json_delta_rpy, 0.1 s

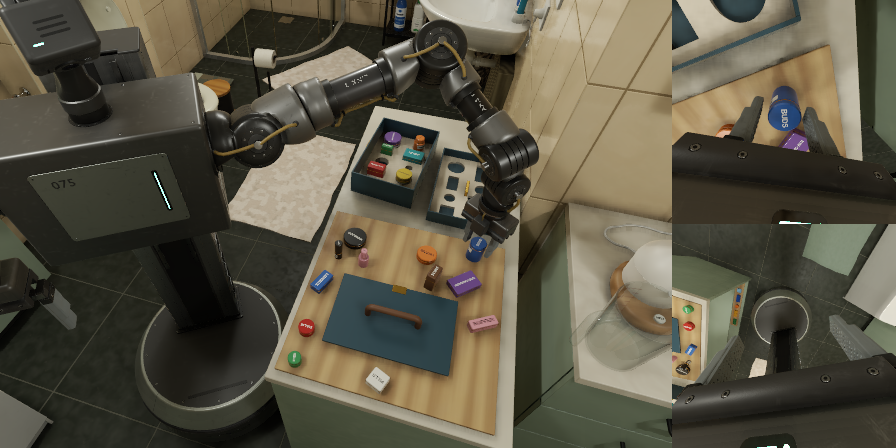R 371 -109 330, 0 0 -100, 0 -100 0, 110. L 243 726 56, 0 0 -100, 91 41 0, 52. Camera 741 224 868, -62 18 -77, 28 96 0

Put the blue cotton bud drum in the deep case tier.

{"left": {"position": {"x": 0.4, "y": 0.4, "z": -0.4}}}
